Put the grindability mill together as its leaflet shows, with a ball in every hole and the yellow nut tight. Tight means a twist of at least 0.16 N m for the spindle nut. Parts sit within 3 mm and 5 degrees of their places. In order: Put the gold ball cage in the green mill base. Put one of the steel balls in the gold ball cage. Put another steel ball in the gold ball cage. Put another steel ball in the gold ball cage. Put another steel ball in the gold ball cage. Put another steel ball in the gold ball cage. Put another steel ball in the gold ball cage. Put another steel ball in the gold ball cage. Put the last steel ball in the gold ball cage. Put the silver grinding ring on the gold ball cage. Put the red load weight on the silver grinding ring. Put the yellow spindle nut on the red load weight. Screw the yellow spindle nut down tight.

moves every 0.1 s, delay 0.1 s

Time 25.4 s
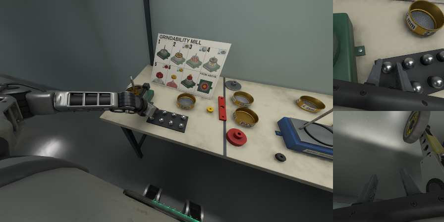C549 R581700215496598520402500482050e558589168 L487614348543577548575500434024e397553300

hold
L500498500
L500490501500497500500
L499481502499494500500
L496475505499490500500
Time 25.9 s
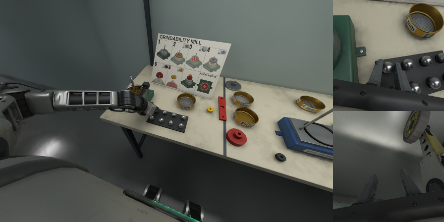C549 R581700216496598520402500482050e558589168 L487610348540577549578499437024e397552301

L494473508499487500500
L493478509499484500500
L493484510499482500500
L492488511499482500500
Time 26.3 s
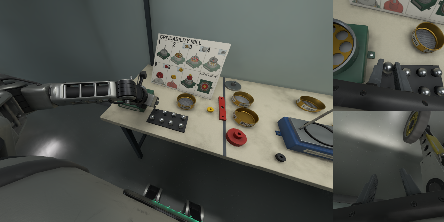C549 R581700216496598520402500482050e558589168 L484601352528578556590498457024e399551303

L490489512499482500500e510498509
L490489513499482500500
L490490513499482501500
L490491513499482501500
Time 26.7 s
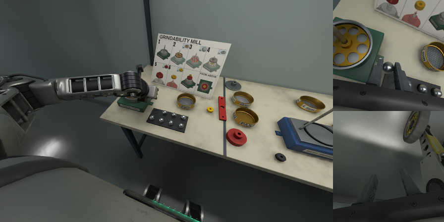C549 R581700216496598520402500482050e558589168 L480596358512579560599498483024e403551306

L489491513499482500500
L489491512498482500500
L490492512498482500500
L491493511499482500500
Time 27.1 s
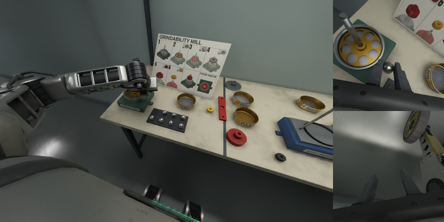C549 R581700216496598520402500482050e558589168 L475592363495581559599498511024e409552310

L490494511499482501500
L488496514499482501500
L487498517499482500500
L485501519499483500500
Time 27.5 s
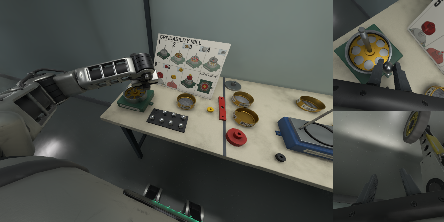C549 R581700216496598520402500482050e558589168 L470590369479581554593499537024e415552313

L485505519499483500500
L487509516499485500500
L490511512499488501500
L494513507
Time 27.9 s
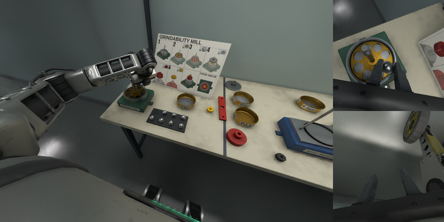C549 R581700215496598520402500482050e558589168 L464594376467582546582500557024e420553315

L498514502500498500500
L500513500
L501510500
L501505500
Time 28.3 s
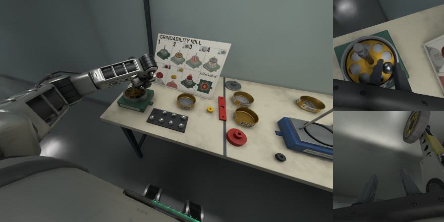C549 R581700215496598520402500482050e558589168 L464599377466582546581500559024e421555315

hold
hold
L499500500500500500510
L499500500500500500506
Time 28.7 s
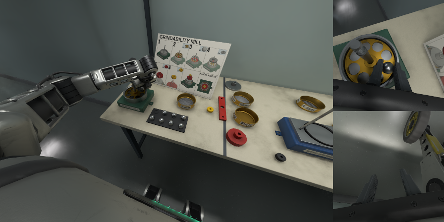C549 R581700215496598520402500482050e558589168 L464600377466582546581500559034e421556315

hold
hold
L500495500
L500486500
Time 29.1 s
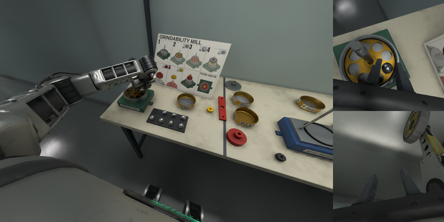C549 R581700215496598520402500482050e558589168 L464599377466582546581500559030e420555315

L502481498501502500500
L505483494501506500500
L509487489500510500500
L512490486501514500500
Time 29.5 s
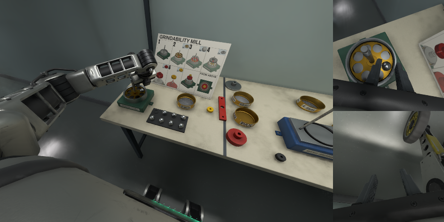C549 R581700216496598520402500482050e558589168 L466592374471582549586500552030e418553315

L514491484501517500500
L514492482501518500500
L514493482501518500500
L513495482501518500500e485493494
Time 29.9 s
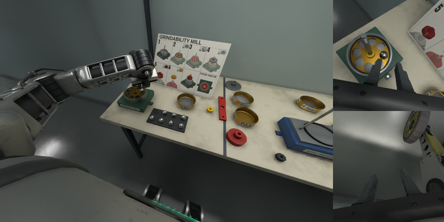C549 R581700216496598520402500482050e558589168 L472588367485581557596499527030e413552312

L513497481501518499500
L512498481501518499500
L510502481500518500500
L508504481501518500500
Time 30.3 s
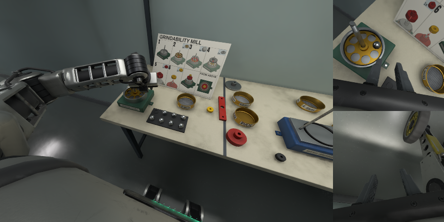C549 R581700216496598520402500482050e558589168 L477588358501580560600498500030e406550309

L507507481501519499500
L505509480501519500500
L504511480501518500510
L503513480501518499500
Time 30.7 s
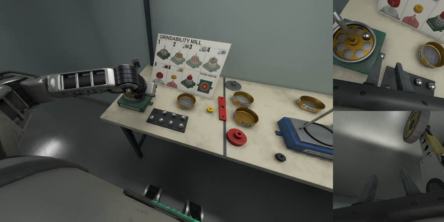C549 R581700216496598520402500482050e558589168 L480591350518579559596499472040e399549303

L503514480501518499500
L503514479501518500500
L503514480501518500500
L502513482501518500500
